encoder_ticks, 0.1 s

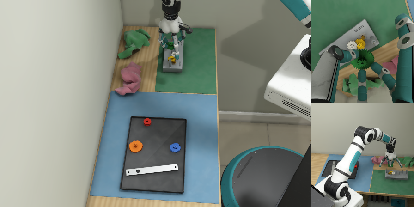R joints -5 51 83 0 46 -30, 679 51 145, 0 0 -100, 82 57 0, 35, tips 0 -24 147, 90 -29 145, 16 22 147, -16 21 147, -96 -31 142. Torso joints 808. Camera -72 1106 1307, 40 -49 -78, -80 -60 -3
1995,2625,2988,2048,2577,1709,35,0,-24,147,90,-29,145,16,22,147,-16,21,147,-96,-31,142,808

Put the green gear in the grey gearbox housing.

2030,2657,2930,2047,2603,1704,20,0,-13,142,90,-29,145,10,13,143,-11,15,143,-96,-31,142,808
